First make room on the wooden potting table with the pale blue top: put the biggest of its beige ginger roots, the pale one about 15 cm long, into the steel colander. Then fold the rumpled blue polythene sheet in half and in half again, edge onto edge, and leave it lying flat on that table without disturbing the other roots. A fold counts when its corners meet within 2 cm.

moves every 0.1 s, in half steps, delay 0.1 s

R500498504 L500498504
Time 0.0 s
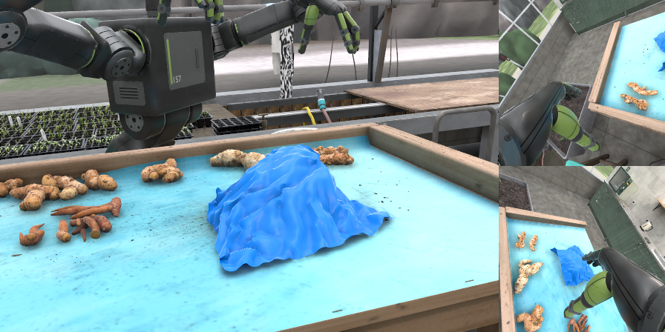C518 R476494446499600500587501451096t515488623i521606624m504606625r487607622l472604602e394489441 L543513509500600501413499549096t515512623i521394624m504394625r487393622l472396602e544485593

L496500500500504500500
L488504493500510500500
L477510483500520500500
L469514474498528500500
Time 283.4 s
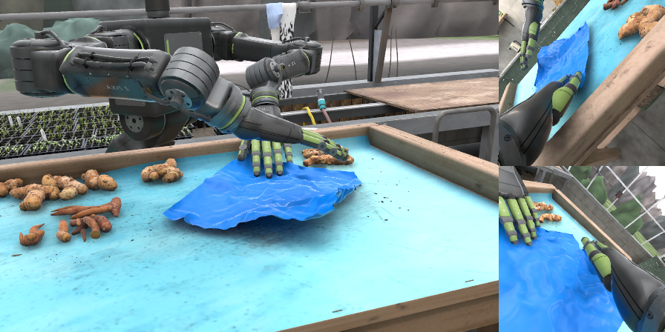C518 R510557414516598506592483535028t556604574i527641599m505654602r483642600l460623585e415510435 L503573476500600495501505600030t555396574i526358598m503344600r483356599l461377585e539521571

R494494500
R498496502
hold
hold
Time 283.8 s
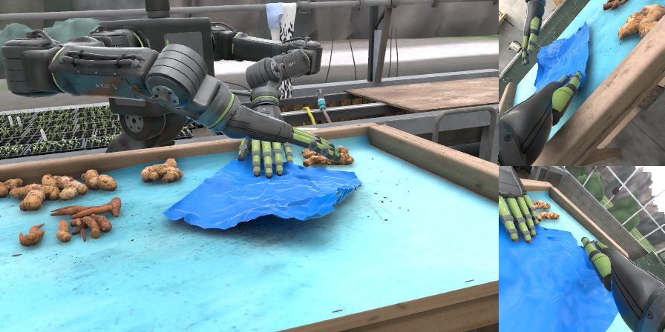C518 R508556413516598506593483532028t556604574i527641599m505654602r483642600l460623585e413510436 L503573476500600495501505600030t555396574i526358598m504344599r483356599l461377585e539521571

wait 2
R499504512500498500500
R499510522502494496500
R498520540502488492500
R497532550502484492500
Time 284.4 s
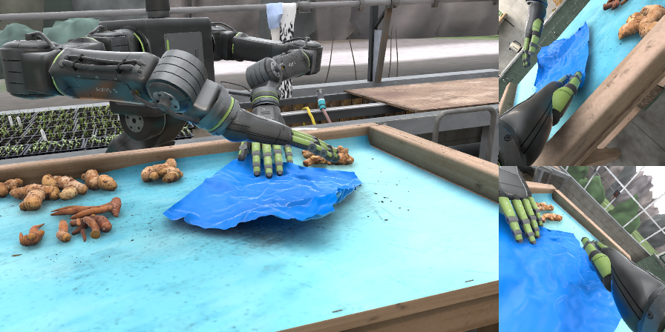C518 R508558416518598508592480535028t556604574i527641599m505654602r483642600l460623585e412510436 L503573476500600495501505600030t555396574i526358598m504344599r483356599l461377585e539521571

R500540542502486494500
R499544524502492496500
R499548512
R500548506
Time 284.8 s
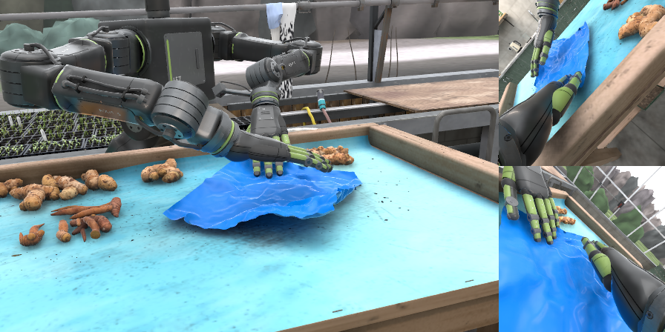C518 R508568423521597511588476542028t556604574i527641599m505654602r483642600l460623585e410514436 L503573476500600495501505600030t555396574i526358598m504344599r483356599l461377585e539521571

R500542504e512510499
R500532502
R506516498498502498500
R514504497500506500500
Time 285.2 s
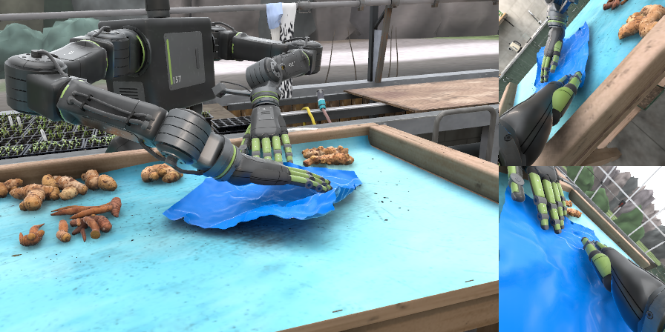C518 R508576423521597511588476542029t556604574i527641599m505654602r483643600l460623585e411517436 L503573476500600495501505600030t555396574i526358598m504344599r483356599l461377585e539521571

R524498495500516500500
R530496496500524500500
R528496496500522500500
R520492497498514500500
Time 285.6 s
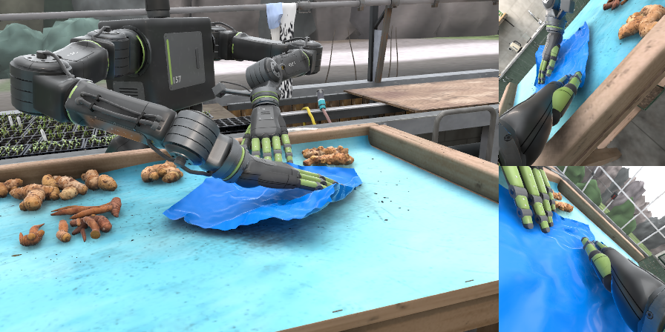C518 R513576421523597508592476530029t556604574i527641599m505654602r483643600l460623585e413517436 L503573476500600495501505600030t555396574i526358598m504344600r483356599l461377585e539521571

R508472498
R498450500500502500500
R480450497500504500500
R462464496500506500500
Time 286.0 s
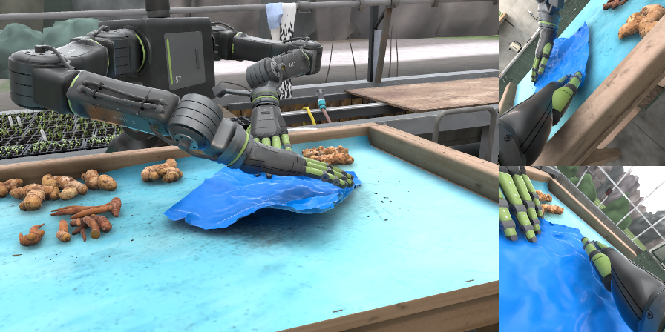C518 R515570420523597507594476526028t556604574i527641599m505654602r483643600l460623585e413515436 L503573476500600495501505600030t555396574i526358598m504344599r483356599l461377585e539521571

R440480492500508500500
R430492492500510500500
R440510492500510500500
R460522496
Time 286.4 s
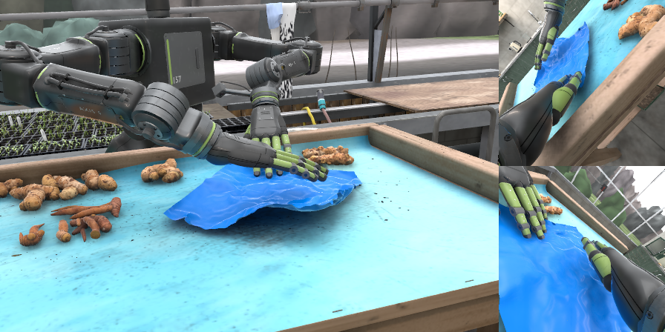C518 R502567418523597505595476520028t556604574i527641599m505654602r483643600l460623585e402513437 L503573476500600495501505600030t555396574i526358598m504344600r483356599l461377585e539521571

R482534501500502500500
R496538502
R500534500
R504522498e512500497
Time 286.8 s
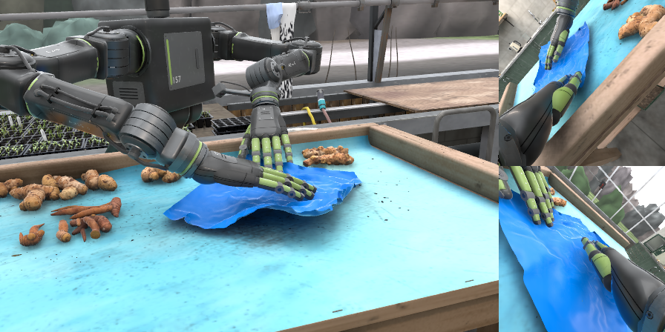C518 R499575417524597505595476518028t556604574i527641599m505654602r483643600l460623585e398514438 L503573476500600495501505600030t555396574i526358598m504344600r483356599l461377585e539521571

R514506495500506500500
R525494487500514500500
R531494486500520500500
R533496488500522500500
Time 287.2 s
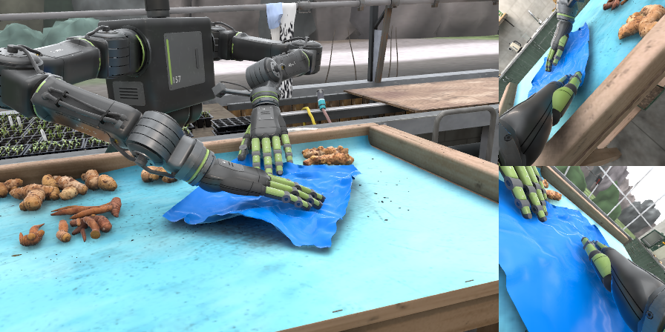C518 R502577415524597504596476511029t556604574i527641599m505654602r483643600l460623585e401514437 L503573476500600495501505600030t555396574i526358598m504344600r483356599l461377585e539521571

R525502491498516500500
R514508495498510500500
R506506496
hold
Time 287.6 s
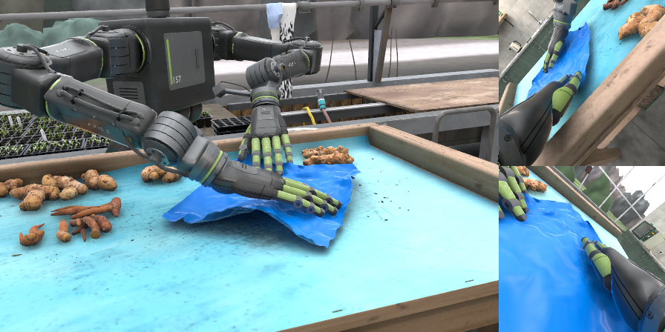C518 R507578413524597501597476501029t556604574i527642599m505654601r483643599l460623585e405514436 L503573476500600495501505600030t555396574i526358598m504344600r483356599l461377585e539521571

hold
hold
hold
hold
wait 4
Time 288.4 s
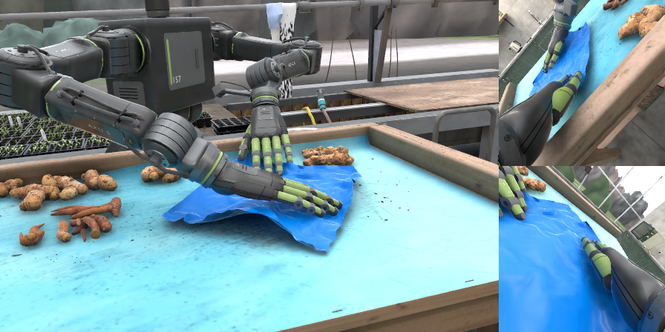C518 R508578413525597500597475501029t556604574i527642598m505654601r483643599l460623585e405514436 L503573476500600495501505600030t555396574i526358598m504344599r483356599l461377585e539521571

R498492502
R498480502
R500458502
R500440502
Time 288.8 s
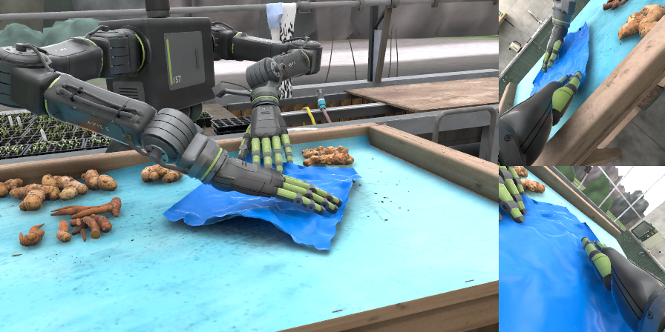C518 R507575412524597501597476501029t556604574i527641599m505654602r483643600l460623585e405514436 L503573476500600495501505600030t555396574i526358598m504344600r483356599l461377585e539521571

R496434502
R490434495 L500498504
R475440480500502502500 L500490504
R458448465 L500476502
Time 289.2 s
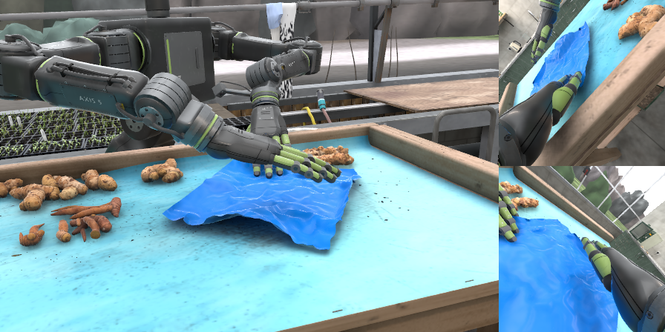C518 R506562411524597500597476501029t556604574i527641599m505654602r483643600l460623585e402510437 L503573476500600496501504600030t555396574i526358599m504344600r483357599l461377585e539521571

R443458453500502504500 L498456500e500468494
R431468444502504504500 L498442496500498500500
R430478438500504502500 L501448478494494500500
R430488438500506502500 L505464454488488499500
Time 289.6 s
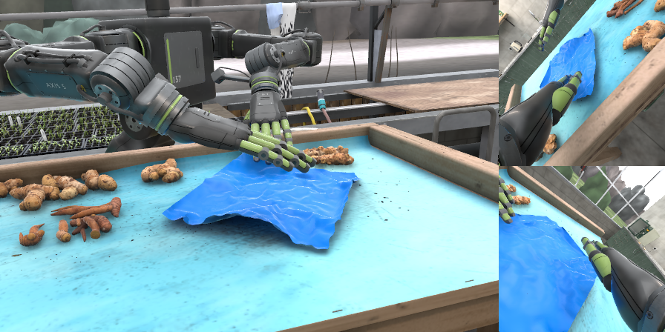C518 R493554399522598500598478498029t556604574i527641599m505654602r483643600l460623585e397509438 L503564475500600496500504600029t555396574i526358599m504346602r483357600l461377585e539516570

R436498436500506502500 L508484434484484499500
R440510438500508502500 L509500422482480499500
R447514445500508502500 L509508422482480497500
R453512453500506502500 L508508432482482497500
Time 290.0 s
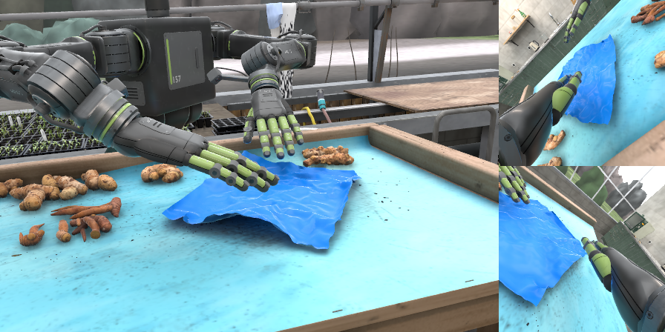C518 R480555385521598499598479493029t556604574i527641599m505654602r483643600l460623585e394510439 L505562459502599485487515598029t555396574i526358599m504346602r483357600l461377585e534517563

R468506468e510496497 L505504452486488499500
R481502483498502500500 L504502472490492499500
R492498496 L503500488
R496498502 L500500498
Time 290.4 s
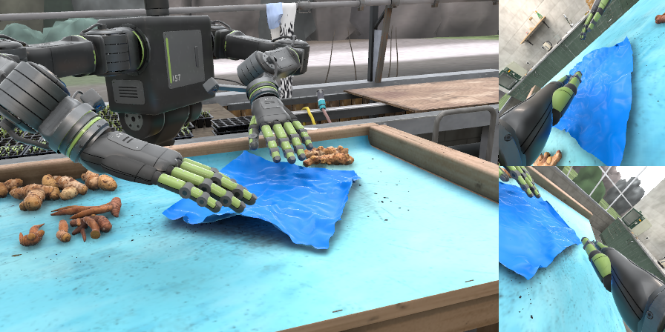C518 R474557378521598499597479491028t556604574i527641599m505654602r483643600l460623585e396509438 L507563449505597477479523595029t555396574i526358599m504346602r483357600l461377585e528520556

hold
hold
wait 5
R500496504 Lt500501503
hold
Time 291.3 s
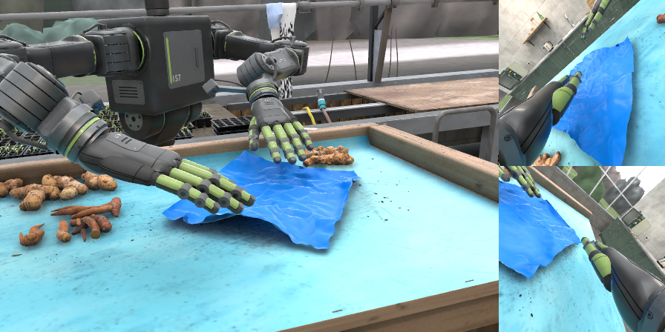C518 R474557378521598498597479491028t556604574i527641599m505654602r483643600l460623585e396510438 L507563449505597477479524595029t555396574i526358599m504346602r483357600l461377585e528520556

hold
R500496504 Lt499501502
hold
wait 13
L500506502
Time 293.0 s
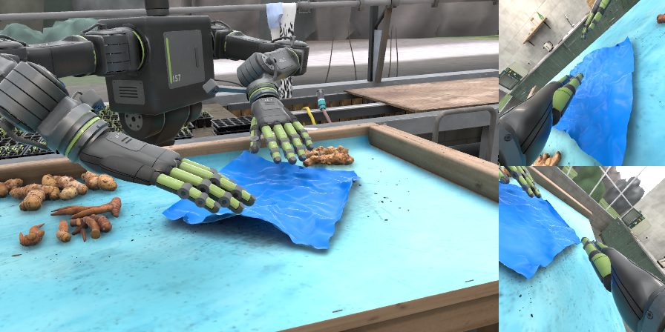C518 R474557378521598498597479491028t556604574i527641599m505654602r483643600l460623585e396510438 L507563449505597477479524595031t555398578i526358599m504346602r483357600l461377585e528520556

L500516502498500500500
L500530502
L502538500498500498500
L502540500e490520493
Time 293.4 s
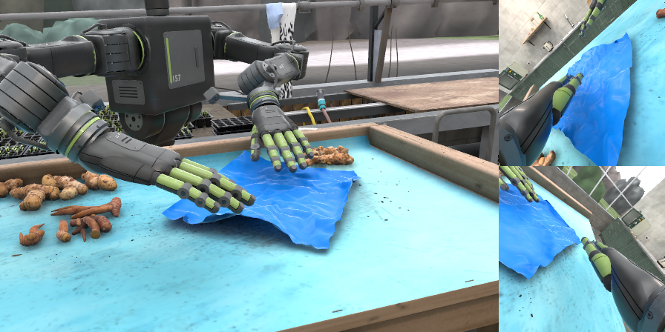C518 R474557378521598498597479491028t556604574i527641599m505654602r483643600l460623585e396510438 L507568449505597476479524595031t555398578i526358599m504346602r483357600l461377585e527523556

L500536500498500500500e492518496
L500530502e492524500
L498524502e490528501
L500522502e488528499
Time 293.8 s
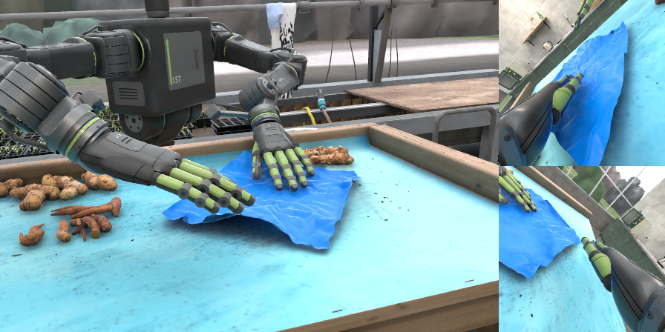C518 R474557378521598498597479491028t556604574i527641599m505654602r483643600l460623585e395510438 L507576448505597475479525595031t555398578i526358599m504346602r483357600l461377585e526527556

L500518504e490524499
L500510504
hold
hold
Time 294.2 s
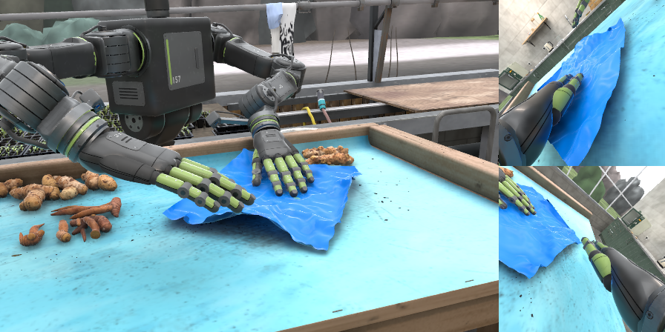C518 R474557378521598498597479491028t556604574i527641599m505654602r483643600l460623585e396510438 L507578448506596474479527594032t555398578i526357597m504345601r483355598l461377585e525532557

hold
hold
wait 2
R502504502500500498500
R504516502500500496500
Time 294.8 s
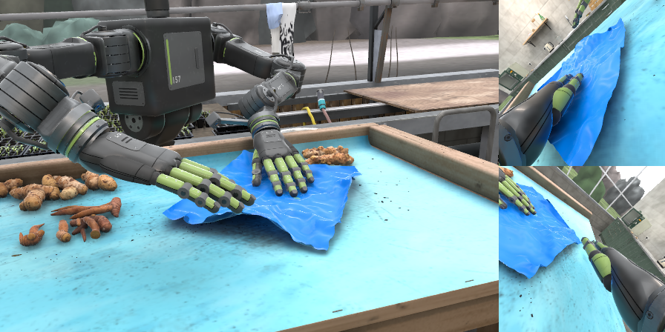C518 R474557378521598498597479491028t556604574i527641599m505654602r483643600l460623585e396510438 L507579448506596474479527594032t555398578i526357597m504345601r483355598l461377585e525532557

R506534500500500494500
R508550498498498492500e514512497
R510556499498498492500e520512495
R510554501498498492500e520522497
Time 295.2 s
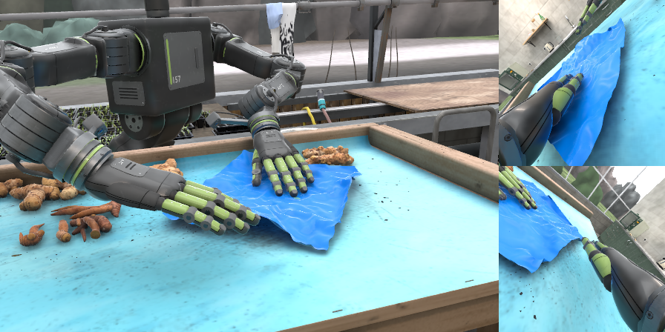C518 R476566377526597499596474492028t556604574i527641599m505654602r483643600l460623585e397512438 L507578448506596474479527594032t555398578i526357597m504345601r483355598l461377585e525532557

R508546504498500492500e510528501
R506540506498500492500e506526502
R509526513498498494500e504518502
R513516521498494496500e502516502
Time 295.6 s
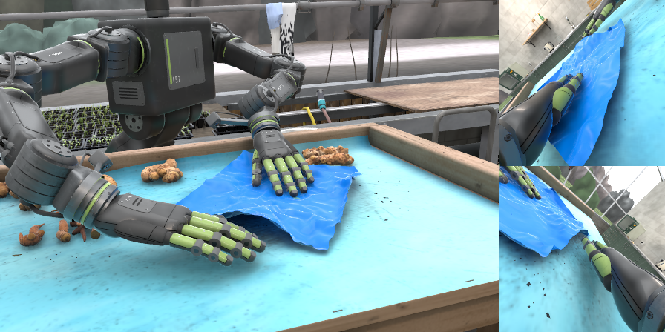C518 R478576378531595498595469493028t556604574i527641599m505654602r483643600l460623585e400517438 L507579448506596474479527594032t555398578i526357597m504345601r483355598l461377585e525532557

R518506527500492498500e500512504
R518500529500492500500e500512500
R518492527500492502500e500506502
R514486527500490504500
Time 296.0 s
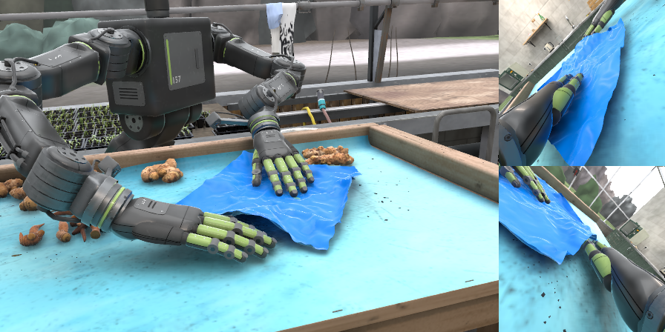C518 R482578383532595500595468498028t556604574i527641599m505654602r483643600l460623585e399519438 L507579448506596474479527594032t555398578i526357597m504345601r483355598l461377585e525532557

R513484523500490506500
R509488519500492504500
R505490512500496502500
hold
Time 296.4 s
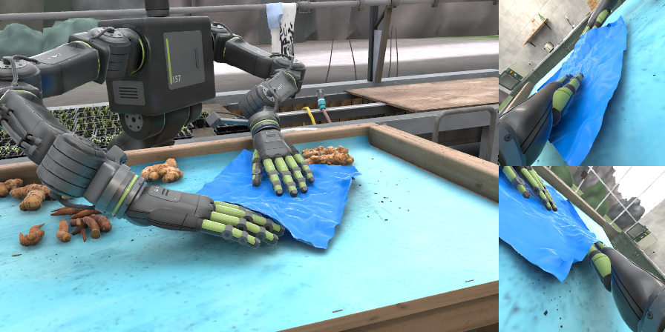C518 R484576387529596502596471504028t556604574i527641599m505654602r483643600l460623585e399519438 L507579448506596474479527594032t555398578i526357597m504345601r483355598l461377585e525532557

hold
hold
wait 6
R502488504500498502500
R504478506500496502500
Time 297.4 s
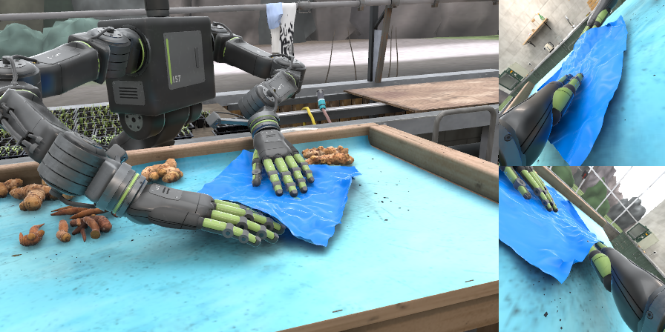C518 R484576388529596502596471504028t556604574i527641599m505654602r483643600l460623585e399518438 L507579448506596474479527594032t555398578i526357597m504345601r483355598l461377585e525532557

R506468508500492504500
R505462510500492506500
R507458512500490506500
R509458515500490506500
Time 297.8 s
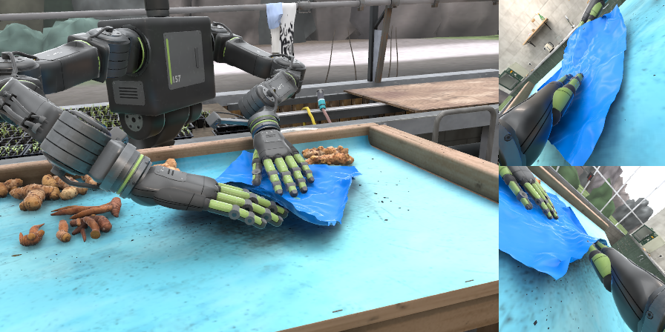C518 R485569389525597503596475510028t556604574i527641599m505654602r483643600l460623585e400517438 L507579448506596474479527594032t555398578i526357597m504345601r483355598l461377585e525532557

R513458517500490504500
R513460519500488504500
R515462521500488504500
R517464525500490504500
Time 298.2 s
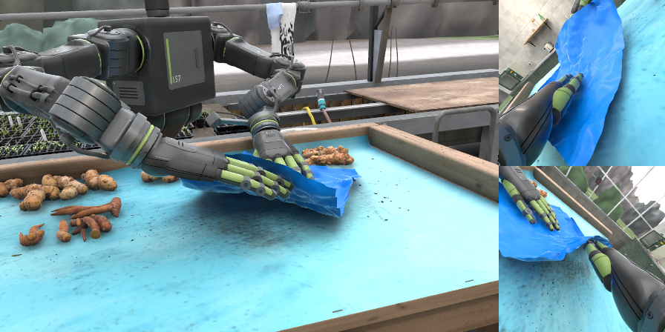C518 R488561392522598504596478518028t556604574i527641599m505654602r483643600l460623585e402515437 L507579448506596474479527594032t555398578i526357597m504345601r483355598l461377585e525532557

R518468529500492504500
R518472529500494504500
R516476527500494502500
R511482521
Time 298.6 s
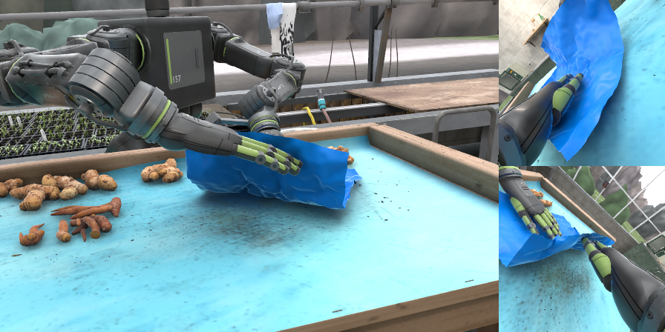C518 R491555398519598505595481523028t556604574i527641599m505654602r483643600l460623585e404513437 L507579448506596474479527594032t555398578i526357597m504345601r483355598l461377585e525532557

R505490512500498500500
hold
hold
hold
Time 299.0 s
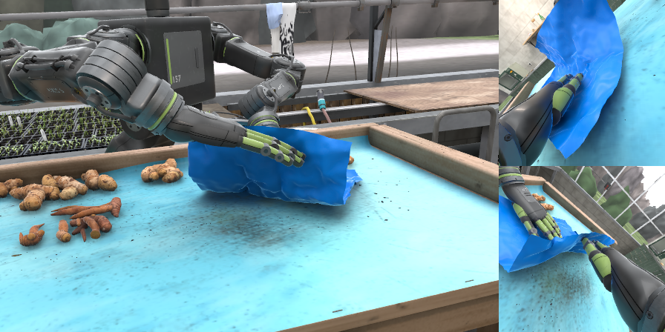C518 R492553399518598506595481525028t556604574i527641599m505654602r483643600l460623585e404513437 L507579448506596474479527594032t555398578i526357597m504345601r483355598l461377585e525532557

hold
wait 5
R504492508
R509488517500498500500
R515484525500498498500
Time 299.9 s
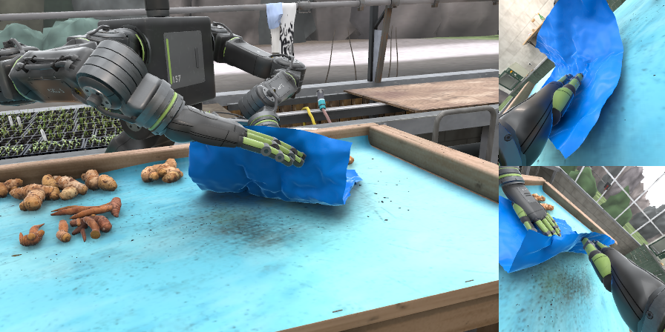C518 R493553400518598506595481525028t556604574i527641599m505654602r483643600l460623585e404513437 L507579448506596474479527594032t555398578i526357597m504345601r483355598l461377585e525532557

R516484529500498498500
R516486531500496498500
R518488533
R518490533500498500500
